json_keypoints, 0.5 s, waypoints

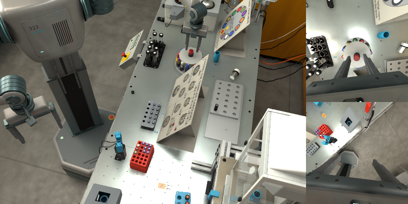R 493 -170 1304, 0 0 -100, 0 -100 0, 128. L 169 693 1036, -1 0 -100, 67 74 -1, 50. Base. Camera 1128 -26 2254, -50 24 -83, 44 90 0
{"right": {"points": [493.6, -169.6, 1424.3, 493.4, -95.8, 1304.2, 493.3, -243.8, 1304.5]}, "left": {"points": [170.7, 693.0, 1156.2, 193.1, 718.6, 1035.8, 145.7, 666.6, 1036.5]}, "base": [0.0, 0.0, 0.000]}

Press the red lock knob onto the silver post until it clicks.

{"right": {"points": [493.2, -170.0, 1424.3, 493.2, -96.2, 1304.2, 493.1, -244.2, 1304.4]}, "left": {"points": [159.6, 646.7, 1244.6, 181.9, 672.2, 1124.3, 134.5, 620.2, 1125.0]}}
